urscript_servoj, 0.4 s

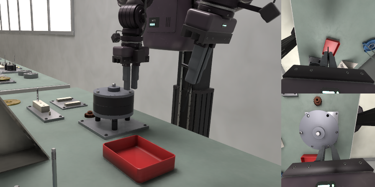R joints 117 -13 -115 91 -58 26 -77, 377 128 144, -1 -1 -100, -100 -6 1, 20. L joints 142 70 -144 91 -80 29 24, 460 428 222, 4 -26 -97, 99 14 0, 5. Torso joints 778. Base. Camera 855 725 293, -64 -74 -22, -76 65 4
servoj([2.0340, -0.2302, -2.0004, 1.5929, -1.0204, 0.4457, -1.3520]) # right
rq_move(209) # right
servoj([2.4842, 1.2223, -2.5056, 1.5842, -1.4039, 0.5123, 0.4194]) # left
rq_move(244) # left
set_torso([0.778])
set_base([0.000, 0.000, 0.0000])

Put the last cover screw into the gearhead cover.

servoj([2.0916, -0.0746, -1.9764, 1.6996, -1.0551, 0.4616, -1.3370]) # right
rq_move(200) # right
servoj([2.4829, 1.2199, -2.5047, 1.5846, -1.4028, 0.5130, 0.4218]) # left
rq_move(255) # left
set_base([0.000, 0.000, 0.0002])
